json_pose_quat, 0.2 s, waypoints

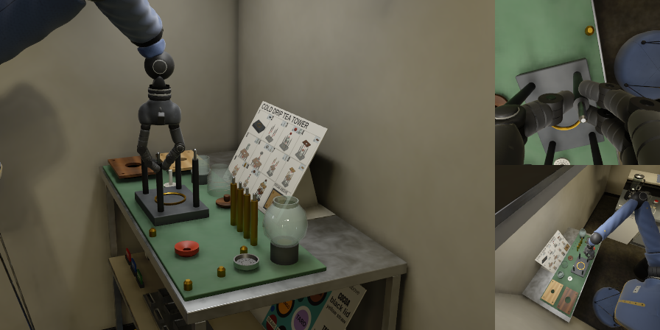R 616 -148 181, -3 -2 -100, -99 12 3, 3, tips 0 -14 176, 15 11 178, -15 12 177. Base. Camera 482 -1605 643, 24 92 -31, 97 -25 1
{"arm": {"position": [0.616, -0.148, 0.181], "rotation": [0.018, 0.663, -0.748, -0.005], "gripper": 0.003, "thumb": [0.000, -0.014, 0.176], "index": [0.015, 0.011, 0.178], "middle": [-0.015, 0.012, 0.177]}, "base": [0.000, 0.000, 0.000]}

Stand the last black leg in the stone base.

{"arm": {"position": [0.615, -0.148, 0.180], "rotation": [0.017, 0.599, -0.801, -0.007], "gripper": 0.000, "thumb": [0.000, -0.003, 0.171], "index": [0.015, 0.002, 0.174], "middle": [-0.015, 0.003, 0.174]}}
